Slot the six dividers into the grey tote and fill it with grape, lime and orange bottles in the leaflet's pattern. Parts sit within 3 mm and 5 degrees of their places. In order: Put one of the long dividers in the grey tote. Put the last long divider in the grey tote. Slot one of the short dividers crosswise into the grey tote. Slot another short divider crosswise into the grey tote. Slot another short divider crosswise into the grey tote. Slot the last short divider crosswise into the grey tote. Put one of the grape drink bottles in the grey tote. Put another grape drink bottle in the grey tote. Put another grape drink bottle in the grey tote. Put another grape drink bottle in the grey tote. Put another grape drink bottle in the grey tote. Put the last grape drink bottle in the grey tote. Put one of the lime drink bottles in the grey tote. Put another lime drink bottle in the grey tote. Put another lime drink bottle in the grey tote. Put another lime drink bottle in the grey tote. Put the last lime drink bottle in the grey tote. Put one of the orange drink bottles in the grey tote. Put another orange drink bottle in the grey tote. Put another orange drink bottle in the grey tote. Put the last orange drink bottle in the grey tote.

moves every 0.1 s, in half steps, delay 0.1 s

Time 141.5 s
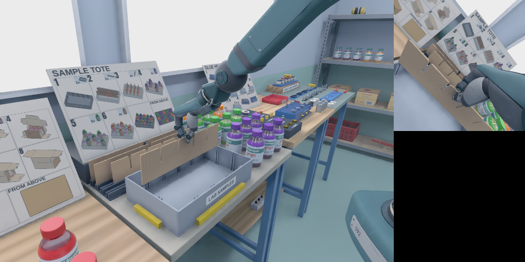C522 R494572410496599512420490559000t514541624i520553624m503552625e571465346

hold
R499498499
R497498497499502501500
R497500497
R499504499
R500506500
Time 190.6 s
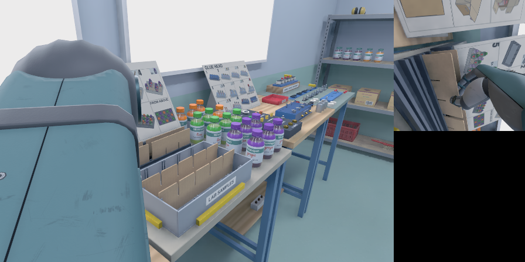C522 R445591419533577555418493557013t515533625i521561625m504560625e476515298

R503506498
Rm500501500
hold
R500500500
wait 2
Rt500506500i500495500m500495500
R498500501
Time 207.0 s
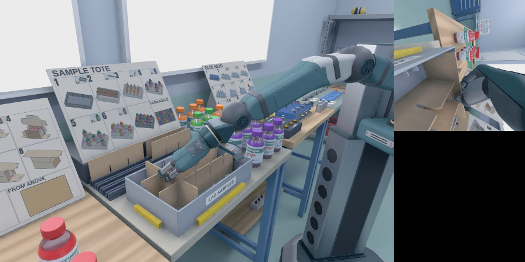C522 R484590386444576533443494418000t514542624i520553625m503553625e606518418

R502508499
R500506500t502527487
R500506500
R500506500
R500506500
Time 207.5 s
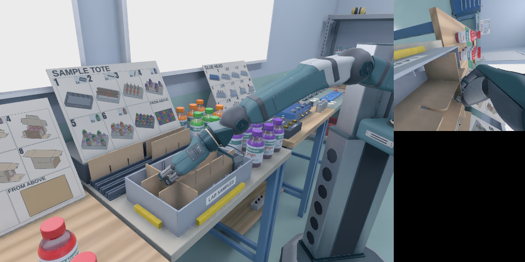C522 R484592386444576533443493418000t514541624i520553625m503553625e606519418

R500506500
R501508502
R501510502
R500500500500500500500
hold
hold
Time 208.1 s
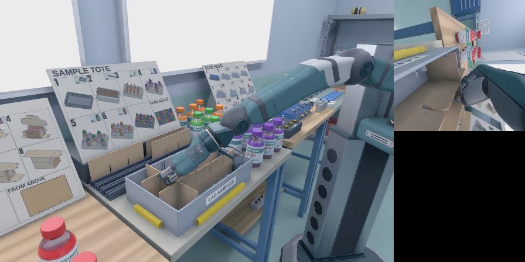C522 R484592386444576533443493418000t514541624i520553625m503553625e606519418

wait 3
Rt502520492i500484493m501493497
Rt500506498i500495498m500498499
Rt500499500i500501500m500501500
Rt500497500i500503500m500504500
Rt500495500i500505500m500505500
Rt501494500i501506500m500506500
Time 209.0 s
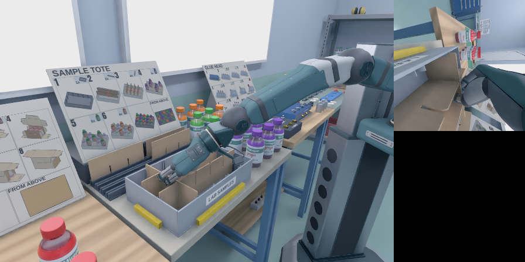C522 R484592386444576533443493418001t514539624i519555625m503555625e606519418

Rm501504500
Ri501502500
Ri501500500
Ri501500500
hold
R501496502
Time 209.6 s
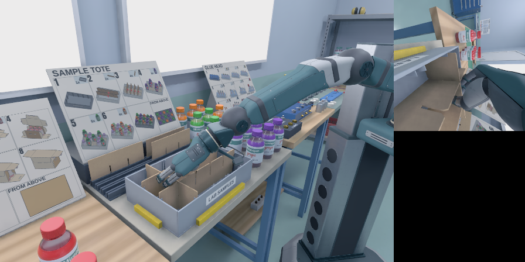C522 R484592386444576533443493418012t515533624i521560625m504561625e606519418

R501492502
R500486500
R500482500
R500480500
R500480500
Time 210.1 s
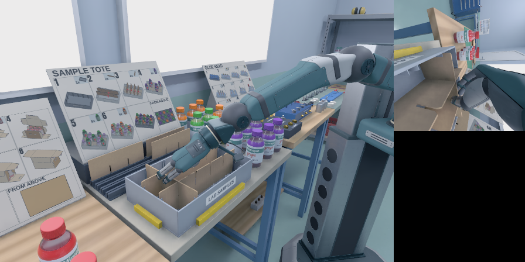C522 R484589387444576533443493418012t515533624i521560625m504561625e606518418

R500478500
R500474500
R500464500
R500456500
R502450499
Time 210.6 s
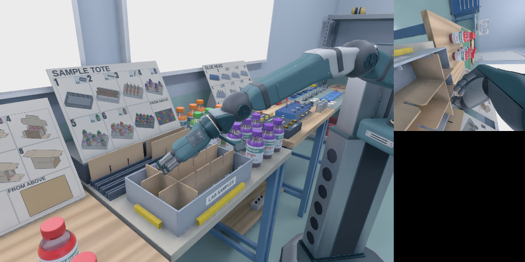C522 R484580387444576533443493418012t515533624i521560625m504561625e608513418

R502446499
R500448500
R501452502
R501466502
R500478500
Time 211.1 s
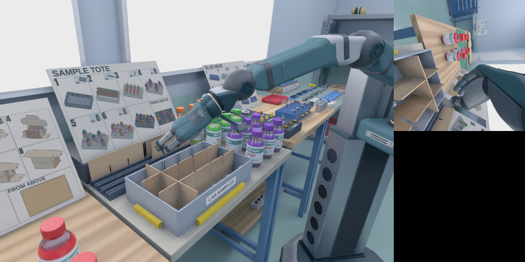C522 R484568386444576533443493418012t515533624i521560625m504561625e610508419

R500490500
hold
hold
hold
B501500499
B504500497
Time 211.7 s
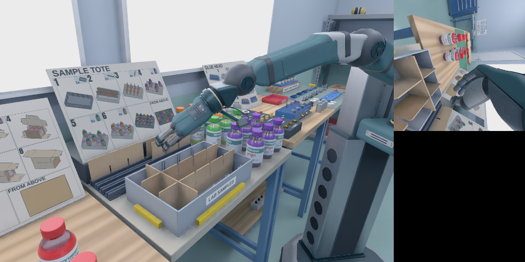C522 R484566387444576533443493418012t515533624i521560625m504561625e610507419

B508500495
B512500492
B516500489
B520500486
B523500483
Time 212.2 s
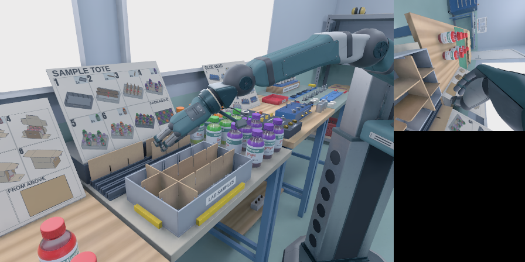C522 R483566386445576534440493420012t515533624i521560625m504561625e610507414

B527499480
R498500501 B531499478
B535499477
R500500500 B538499475
B541499471
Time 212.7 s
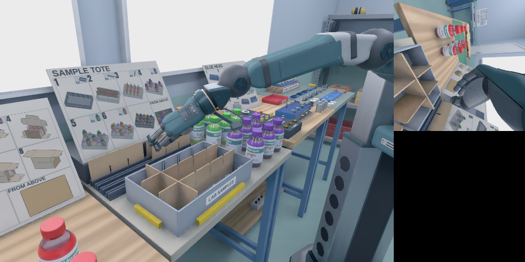C522 R479566387448576539434493425012t515533624i521560625m504561625e609508406

B544499469
B548499467
B551498465
B554498461
B556498461
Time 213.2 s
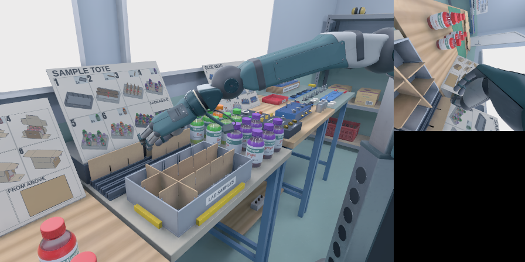C522 R474566387453576545425493434012t515533624i521560625m504561625e605507391

R500500500 B559498460
B562497457
B564497455
B566497456
R500500500 B567497455
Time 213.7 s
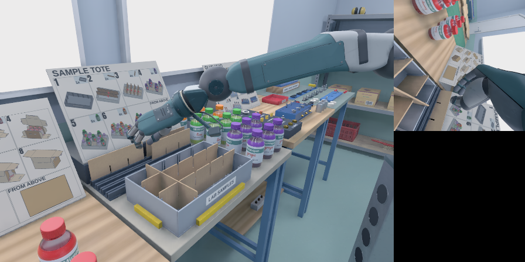C522 R468566389461576552416493447012t515533624i521560625m504561625e598507371

B569497452
B570497451
B572496450
B574496449
B574496450
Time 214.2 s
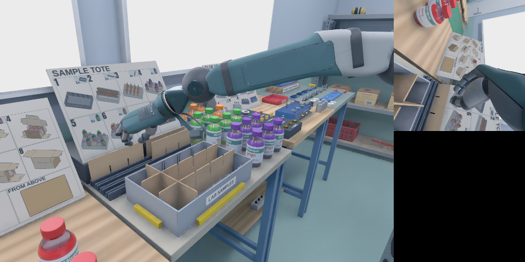C522 R461566392473576559406493466012t515533624i521560625m504561625e583507346

B575496450
R501500502 B575496449
B575496449
B576496448
B576496448
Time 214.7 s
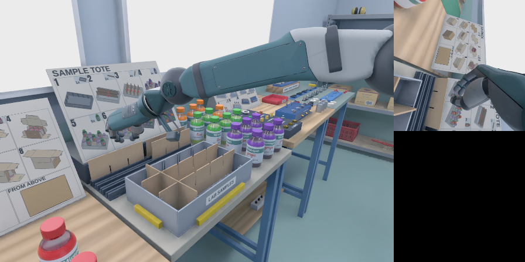C522 R455566396484576563402493483012t515533624i521560625m504561625e569507330

B575496448
B575496449
B574496449
B573496450
B572496451
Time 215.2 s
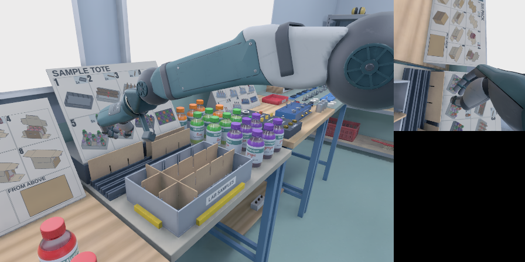C522 R449566402497576565400493503012t515533624i521560625m504561625e547507315

B571496452
B569497454
B567497456
B565497456
B563497457
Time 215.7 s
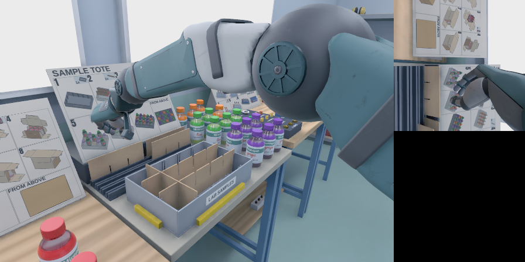C522 R445566408509576564403493522012t515533624i521560625m504561625e525507304

B561497460
R500500500 B559498462
B555498465
B553498465
B550498466
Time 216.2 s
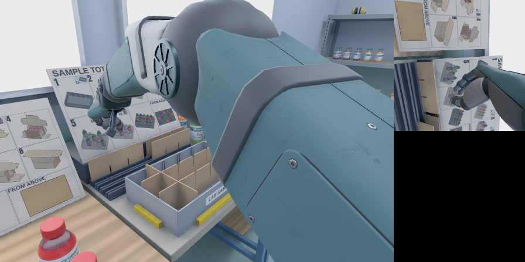C522 R442566414519576562407493537012t515533624i521560625m504561625e505507298

B547498470
B544499472
R500500500 B541499475
B538499476
B534499478
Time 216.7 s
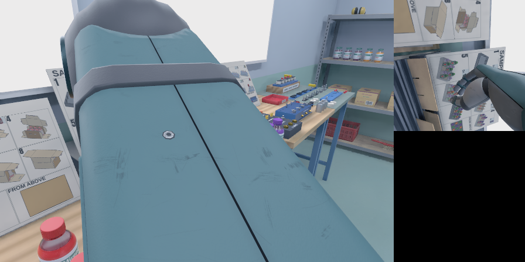C522 R441566418526576559412493547012t515533624i521560625m504561625e489507296

B530500482
R499500498 B526500485
B523500485
B519500487
B515500490
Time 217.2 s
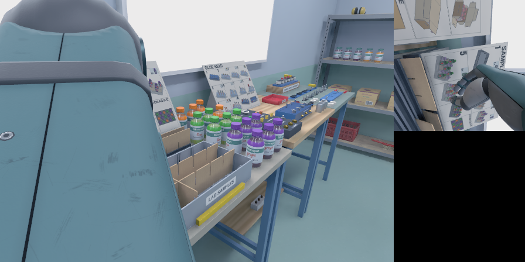C522 R439566421530576557416493554012t515533624i521560625m504561625e477507296

B511500492
B507500493
hold
hold
hold
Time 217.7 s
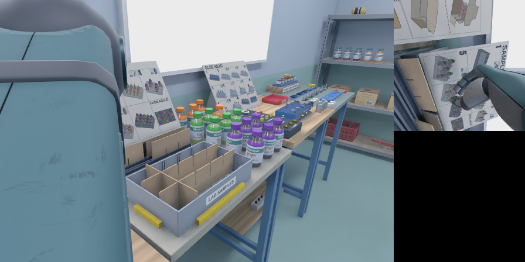C522 R439566421531576557417493555012t515533624i521560625m504561625e475507296

hold
R498500501
hold
hold
hold
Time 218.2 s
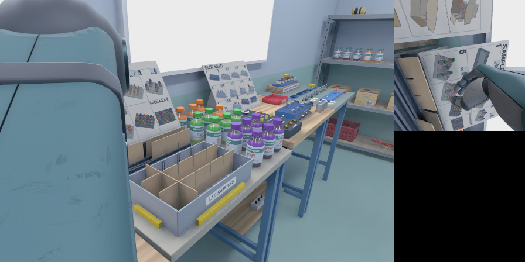C522 R439566422531576557417493555012t515533624i521560625m504561625e475508296

R500504500
R501512502
R501524502498502501500
R502532503
R502536503498502501500
R501538504497502502500
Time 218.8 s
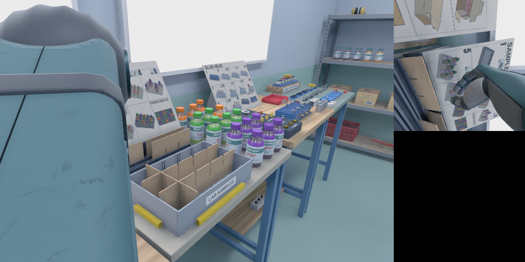C522 R440571422531577556417493556012t515533624i521560625m504561625e475510297

R501538504497502502500
R501536504498502501500
R502524503
R501516502
R500506500498500501500
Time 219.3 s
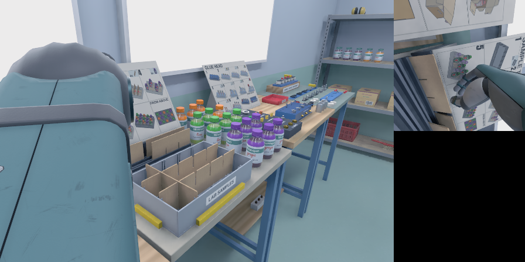C522 R440581423531578554418493557012t515533624i521560625m504561625e474516299

R500502500
R500500500500500500500
hold
hold
R498504501
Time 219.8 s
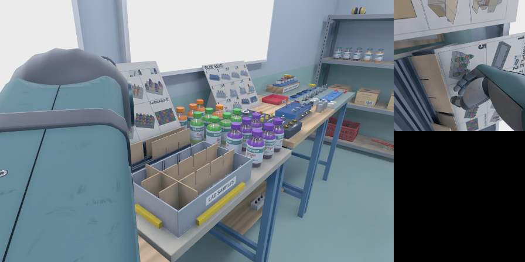C522 R440581423531579553418494558012t515533624i521560625m504561625e474517300

R498508501
R498510501
R498512501
R498512501
R498512501
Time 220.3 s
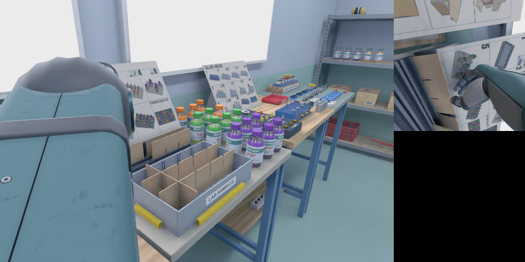C522 R440584424531579553418494557012t515533624i521560625m504561625e474519300

R498510501
R497510499
R499510498
R499510498
R500510500
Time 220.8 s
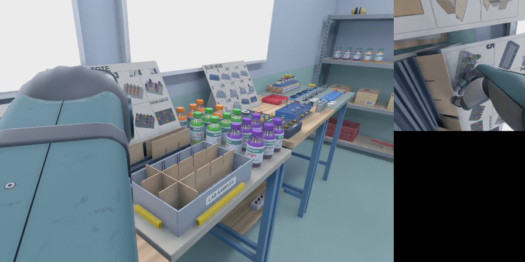C522 R439587424531579553418493557012t515533624i521560625m504561625e474520301

R502508499
R505506497
R504502495
R504504495
R503506498
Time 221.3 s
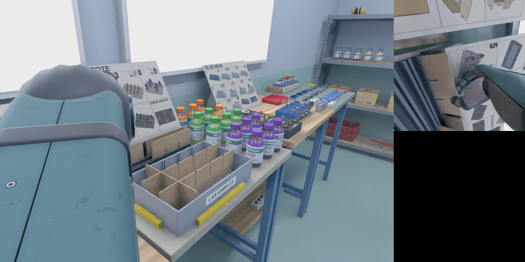C522 R440589423531579553418493558012t515533624i521560625m504561625e474520300

R502508499
R502508499
R502506499
R502506499
R500506500
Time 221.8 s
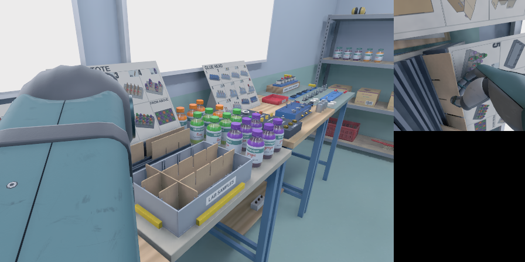C522 R440590423531579553419494558012t515533624i521560625m504561625e474520301

R500504500
R500502500
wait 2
R498500501t500504500i500496500m500496500
hold
R498500501t500504500i500495500m500496500
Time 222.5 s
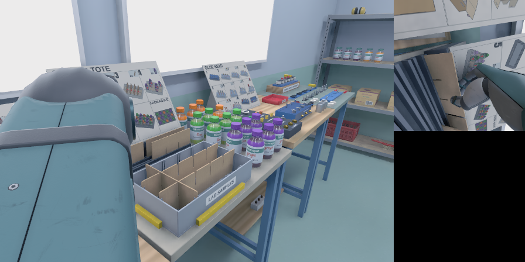C522 R440591423531579553419493558011t515534624i521560625m504560625e474521301

R498498501t500504500i500495500m500496500
R497498502t500504500i500495500m500496500
Rt500504500i500495500m500496500
Rt501505498i500496498m500499499
R500500500t502517493i499489495m500496498
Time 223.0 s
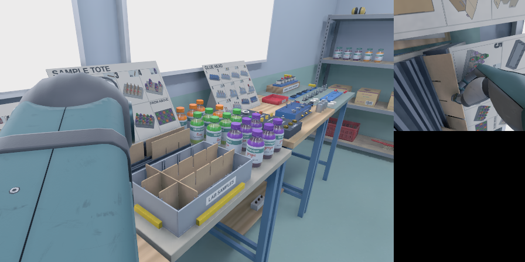C522 R440591423531579553418493557000t515538625i521554626m504554625e474522301

Rt504528487i498483491m501493496
Rt504530485i498480490m501491495
Ri497479490
R500498500m500491495
R500494500
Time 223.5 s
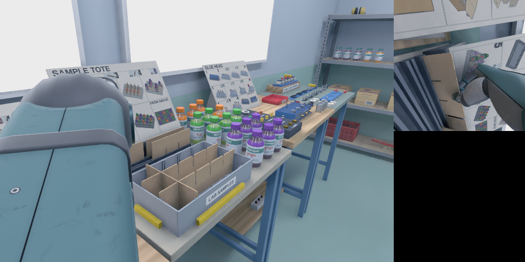C522 R440591423531579553418493557000t515541624i521553625m505553624e474522301

R500488500
R499482498
R500480500
R502480499
R502476499
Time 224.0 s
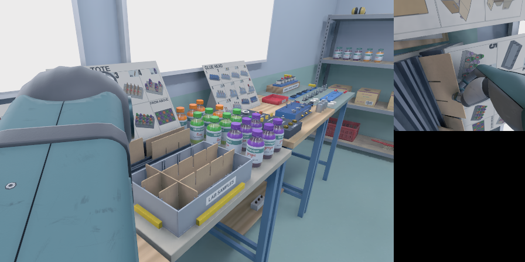C522 R439588423531579553418493557000t515541624i521553625m505553624e474520301

R500470500
R498462501
R500460500
R500458500
R500456500
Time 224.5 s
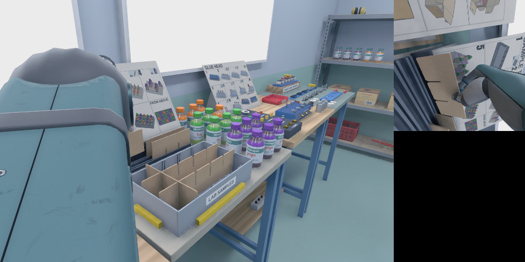C522 R439579423531579553418493557000t515541624i521553625m505553624e474516299

R500454500
R502456499
R500456500
R500462500
R500472500
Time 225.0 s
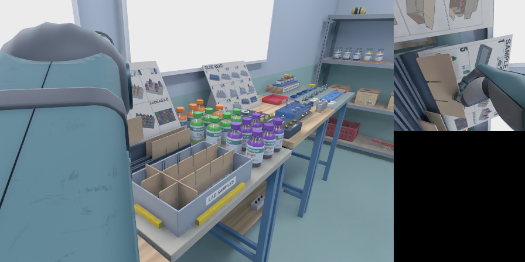C522 R440567423531579553418493557000t515541624i521553625m505553624e475512298

R502482499
R502490499
hold
hold
hold
B498500501
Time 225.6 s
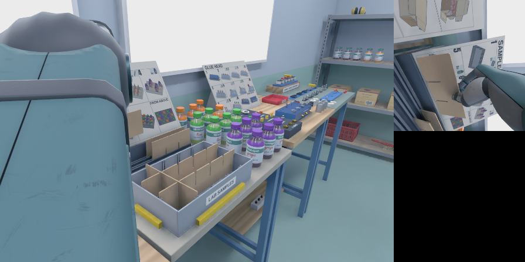C522 R440563423531579553418493557000t515541624i521553625m505553624e475510297

B495500504
B491500506
B487500509
B484500511
B480500514
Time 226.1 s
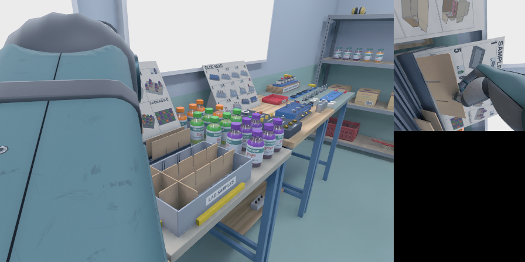C522 R440563423530579554418494556000t515541624i521553625m505553624e477511297

B476500516
B473499519
B470499522
R496500498 B466499523
B462499524
